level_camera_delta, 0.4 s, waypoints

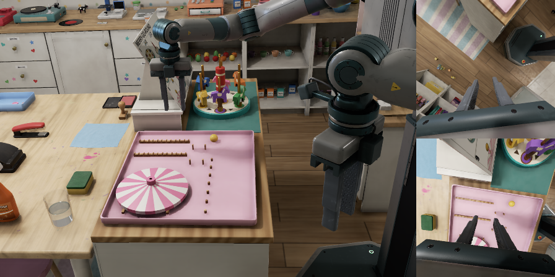R -144 636 1316, 0 100 0, 100 0 -7, 46. L 192 476 550, 0 100 0, 71 0 71, 42. Base. Camera 1570, -3 50 86, 100 5 0

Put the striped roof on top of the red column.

R461528337499473500500 L500500500500500500500 B500500500
